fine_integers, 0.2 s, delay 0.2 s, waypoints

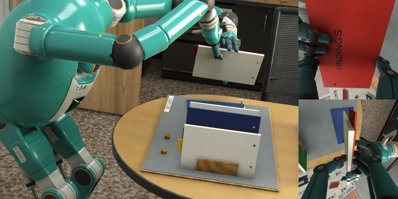R 564 132 1010, 16 57 -81, -32 80 50, 3, tips 0 -10 145, 12 10 146, -12 9 146. L 588 168 964, 32 -86 -41, -18 37 -91, 126, tips 0 76 145, 12 -77 144, -12 -77 145. Base. Camera 971 -1397 1521, -36 84 -40, 91 42 6
56366,13207,100990,-3888,27361,8278,284,0,-1030,14484,1152,979,14643,-1152,949,14610,58838,16783,96390,-4834,24557,-15977,12610,0,7566,14486,1152,-7704,14445,-1151,-7658,14484,0,0,0

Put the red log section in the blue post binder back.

56374,13192,101068,-3918,27335,8186,1433,0,-1846,14524,1151,1775,14658,-1152,1740,14617,58816,16710,96400,-4914,24703,-15825,12000,0,3706,15148,1151,-4481,15240,-1152,-4440,15266,-58,27,0
